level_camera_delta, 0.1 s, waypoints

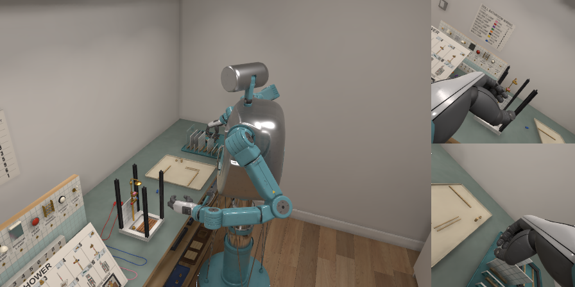R 27 939 1930, -8 100 2, -96 -8 28, 6, tips 16 38 123, 21 57 124, 4 60 125. L -107 844 1110, -21 26 94, 98 0 21, 31, tips 15 -23 125, 21 -70 125, 4 -70 125. Base. Camera 1125, 3 46 89, 100 -6 0

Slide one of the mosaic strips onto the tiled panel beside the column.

R499500500500500500505t500495501i500503502m500501500 L501501500499500500499t500500500m500500500 B500500500
